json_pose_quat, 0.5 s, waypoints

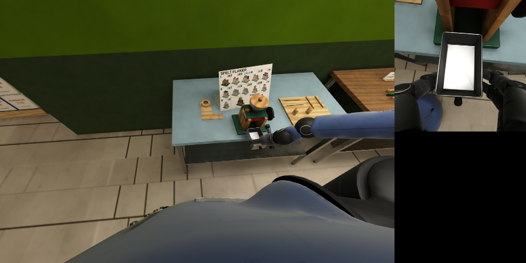R 487 -501 68, 40 -4 -91, -8 -100 0, 83, tips 0 -55 177, 15 51 178, -15 51 178. Base. Camera 122 -25 894, 53 -11 -84, -20 -98 -1
{"arm": {"position": [0.487, -0.501, 0.068], "rotation": [0.010, 0.978, -0.039, 0.207], "gripper": 0.083, "thumb": [0.000, -0.055, 0.177], "index": [0.015, 0.051, 0.178], "middle": [-0.015, 0.051, 0.178]}, "base": [0.000, 0.000, 0.000]}

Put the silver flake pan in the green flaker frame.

{"arm": {"position": [0.496, -0.522, 0.064], "rotation": [0.009, 0.977, -0.037, 0.210], "gripper": 0.069, "thumb": [0.000, -0.026, 0.172], "index": [0.015, 0.026, 0.174], "middle": [-0.015, 0.027, 0.175]}}
